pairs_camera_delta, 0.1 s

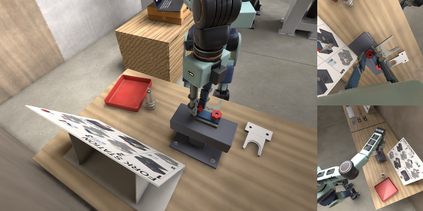R 123 0 512, 7 65 76, 79 -50 35, 30. Camera 579, -7 -65 -76

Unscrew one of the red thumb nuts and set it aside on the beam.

position x=+0 y=-1 z=-1 rotation rx=-2.1 ry=-18.1 rz=-20.6 grip=-8
